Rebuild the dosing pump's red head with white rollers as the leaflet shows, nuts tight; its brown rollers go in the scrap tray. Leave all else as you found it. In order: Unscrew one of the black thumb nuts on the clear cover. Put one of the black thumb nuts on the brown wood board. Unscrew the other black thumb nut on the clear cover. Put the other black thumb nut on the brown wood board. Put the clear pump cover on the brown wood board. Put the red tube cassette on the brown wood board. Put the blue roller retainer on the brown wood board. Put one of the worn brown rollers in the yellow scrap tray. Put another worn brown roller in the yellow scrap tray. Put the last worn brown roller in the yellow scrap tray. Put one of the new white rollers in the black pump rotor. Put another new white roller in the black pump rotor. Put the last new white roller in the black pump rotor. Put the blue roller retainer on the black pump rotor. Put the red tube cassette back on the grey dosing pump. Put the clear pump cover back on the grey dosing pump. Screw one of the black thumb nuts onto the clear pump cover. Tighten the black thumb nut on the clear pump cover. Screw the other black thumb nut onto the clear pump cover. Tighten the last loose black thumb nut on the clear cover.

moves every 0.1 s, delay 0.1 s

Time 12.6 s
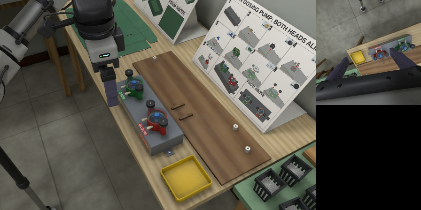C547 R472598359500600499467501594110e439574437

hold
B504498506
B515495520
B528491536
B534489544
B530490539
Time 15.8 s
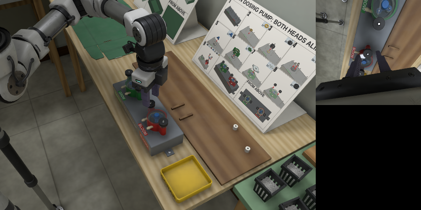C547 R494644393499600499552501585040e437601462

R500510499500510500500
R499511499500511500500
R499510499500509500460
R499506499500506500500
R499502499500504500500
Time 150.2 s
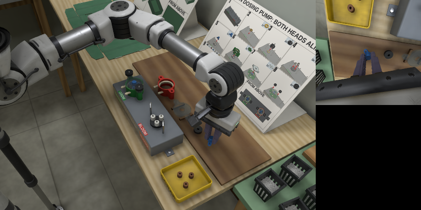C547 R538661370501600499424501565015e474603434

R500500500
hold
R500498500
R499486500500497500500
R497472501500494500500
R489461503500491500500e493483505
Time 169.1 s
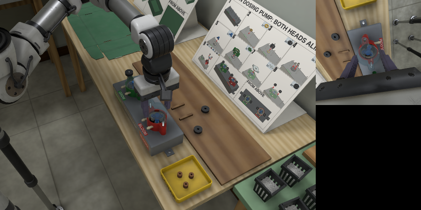C547 R499647384501600500411501454058e443586456

hold
hold
R500504500
R501508500
R501510500
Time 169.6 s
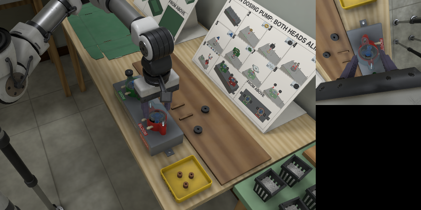C547 R499648384501600500411501454058e443587456

R500509501500501500500
R500506501
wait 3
R501500500500500500515
R500500500500500500514
hold
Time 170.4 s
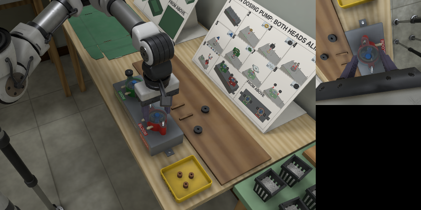C547 R499651384501600500411501455058e444588456

hold
hold
hold
R501497500
R501492500
R502481501500499500500
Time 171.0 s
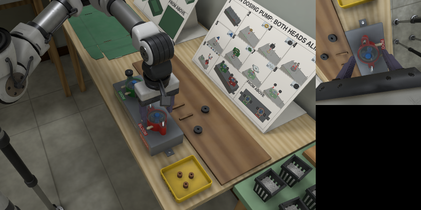C547 R499651384501600500411501455072e444588456

R504468501500497500500
R514465506500491500468
R528472515500481500500
R539484521500474500500
R545495523500470500500
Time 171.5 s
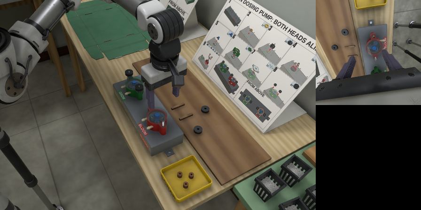C547 R506636388501600500419501442071e444581454

R547501523501468500500
R547502524501467500500
R543508523500466500500
R537518520500465499500
R528529515501464499500
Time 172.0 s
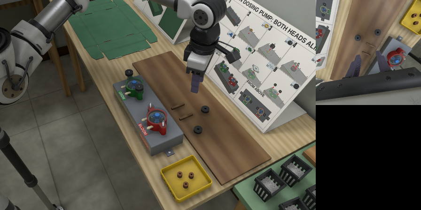C547 R530636400500600500466500406040e453580447

R520537510501464499500
R512542507500466499500
R505544505500470499500
R500540502500475500500e504518503
R500529500500482500500
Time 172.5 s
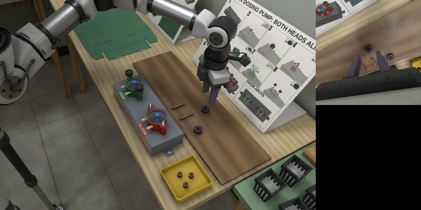C547 R540656406500600501530501405040e459587445

R500518500501489499500
R500507500
hold
hold
R499504499
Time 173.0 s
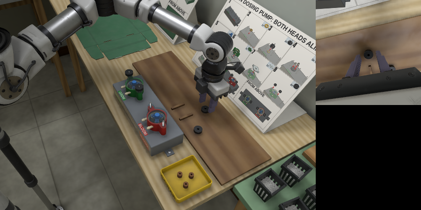C547 R539665406501600501547501412040e460591445

R498508499
R498510499
R499510499
R499507500
hold
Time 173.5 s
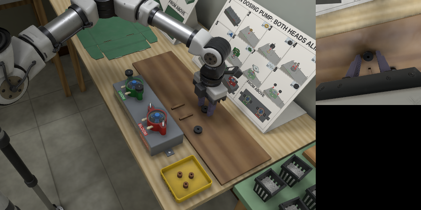C547 R539669406501600501547501412040e460593446

hold
R500499500500500500479
hold
hold
hold
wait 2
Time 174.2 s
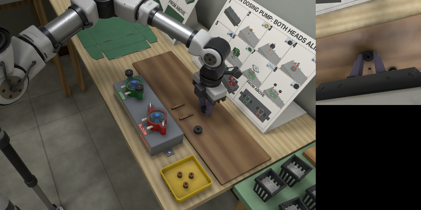C547 R539669406501600501547501412026e460593446

R500499500
R500492500
R500484499500500500490
R499480499
R499481500
R499488501
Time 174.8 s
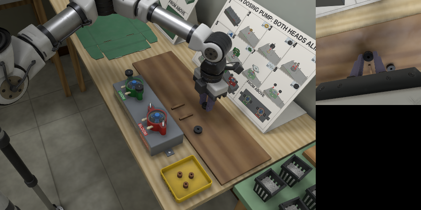C547 R539663405501600501547501412026e459590446

hold
hold
hold
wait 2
R499484501500491500500
R497468500500482500500
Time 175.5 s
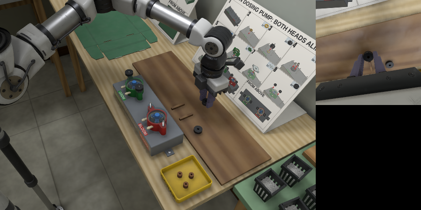C547 R538660406501600501547501412026e459588446

R491461494500473500500e492480499
R483463486499467501500e491489503
R474472477499464501500e490496506
R467483470500464501500e491503508
R462491465500467500500e492503507
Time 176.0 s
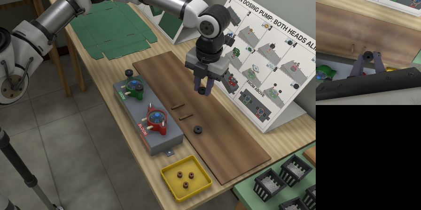C547 R531643400500600501585500447026e454581447

R459495463500469500500e493497504
R459499463500470501500e497501503
R461502465499471501500e499500500
R467506471499476501500e499496498
R475508478500482501500
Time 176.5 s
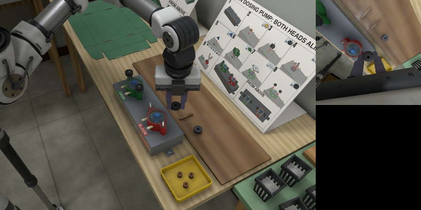C547 R509640381500600501600500503026e451581449

R486510487500490501500
R496509496
R500505500
R500502500
hold
